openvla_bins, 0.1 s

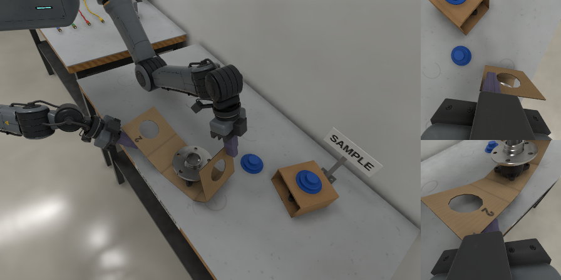R -243 13 817, 74 37 57, 7 79 -60, 0. L 60 31 695, 14 77 62, -62 56 -55, 0. Base. Camera 710, 14 -61 -78

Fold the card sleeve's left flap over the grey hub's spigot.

128 128 128 128 128 128 0 117 123 135 128 128 128 0 128 128 128
